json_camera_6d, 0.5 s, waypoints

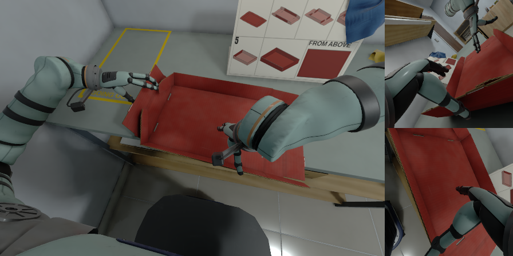R 101 62 397, 10 71 70, -15 -68 72, 81, tips 13 -32 89, 22 116 86, 4 124 90. L -150 -104 451, 55 32 77, -82 36 44, 81, tips 13 11 103, 18 -90 104, 3 -89 106. Base. Head 12 48. Camera 1236, -5 -46 -89
{"right": {"position": [0.101, 0.062, 0.397], "rotation": [-0.984, 0.173, -0.039, -0.148, -0.682, 0.716], "gripper": 0.081, "thumb": [0.013, -0.032, 0.089], "index": [0.022, 0.116, 0.086], "middle": [0.004, 0.124, 0.090]}, "left": {"position": [-0.150, -0.104, 0.451], "rotation": [0.142, 0.875, -0.463, -0.822, 0.365, 0.437], "gripper": 0.081, "thumb": [0.013, 0.011, 0.103], "index": [0.018, -0.090, 0.104], "middle": [0.003, -0.089, 0.106]}, "base": [0.000, 0.000, 0.000], "head": [0.207, 0.838]}

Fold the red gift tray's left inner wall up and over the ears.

{"right": {"position": [0.079, 0.079, 0.412], "rotation": [-0.984, -0.125, 0.127, 0.178, -0.652, 0.737], "gripper": 0.080, "thumb": [0.012, -0.031, 0.089], "index": [0.022, 0.117, 0.085], "middle": [0.004, 0.125, 0.090]}, "left": {"position": [-0.149, -0.103, 0.451], "rotation": [0.142, 0.875, -0.462, -0.822, 0.365, 0.438], "gripper": 0.081, "thumb": [0.013, 0.010, 0.104], "index": [0.018, -0.090, 0.103], "middle": [0.003, -0.089, 0.106]}, "base": [0.000, 0.000, 0.000], "head": [0.204, 0.838]}
